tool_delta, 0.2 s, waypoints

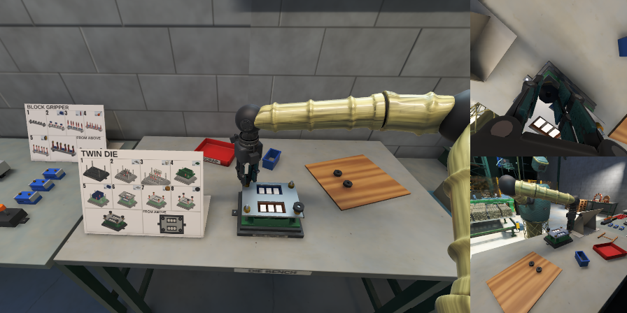R 43 513 541, 0 100 0, 92 0 39, 30. Base. Camera 658, 0 62 79, 100 0 0

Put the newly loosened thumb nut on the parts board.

R500500489500500501489 B500500500
